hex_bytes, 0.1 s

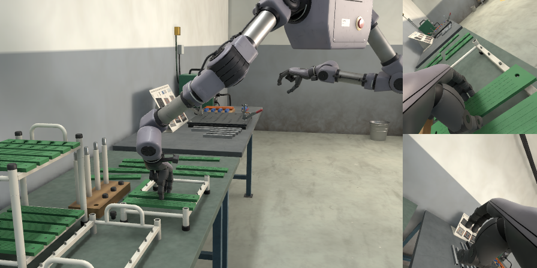R 396 206 1995, -49 78 39, -67 -63 40, 43, tips 15 18 124, 23 76 125, 5 76 125, -11 40 66, -27 38 59. L -123 484 1308, -2 100 0, -22 0 -98, 36, tips 15 -17 124, 22 -68 126, 5 -68 125, -12 -43 56, -28 -40 51. Base. Camera 556, 0 21 98, 100 0 0

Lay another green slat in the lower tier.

8008008008008008008CC800800800800800800800800800800800800800800800800800800800800800C57800800800800800800800800800800800800800800800800800800
